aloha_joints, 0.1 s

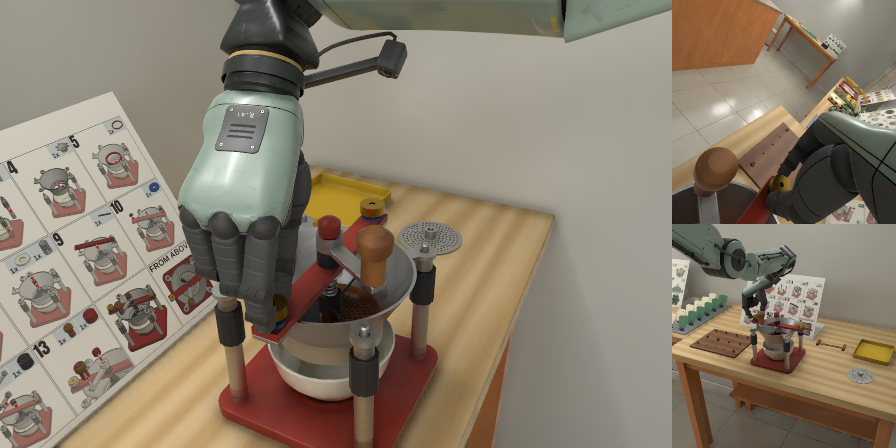R joints -6 46 39 36 -97 -107, 669 171 188, 0 1 -100, -40 92 1, 9, tips 20 36 149, 21 76 150, 8 54 76, -13 52 67. Torso joints 840. Base. Camera 387 444 482, 53 -68 -50, -80 -61 -2
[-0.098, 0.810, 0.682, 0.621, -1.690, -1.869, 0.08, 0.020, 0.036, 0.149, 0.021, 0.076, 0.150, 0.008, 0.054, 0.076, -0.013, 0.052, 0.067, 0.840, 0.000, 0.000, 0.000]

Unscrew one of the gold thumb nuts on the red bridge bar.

[-0.096, 0.785, 0.729, 0.625, -1.687, -1.823, 0.09, 0.019, 0.037, 0.149, 0.021, 0.076, 0.150, 0.008, 0.054, 0.076, -0.013, 0.052, 0.067, 0.840, 0.000, 0.000, 0.000]
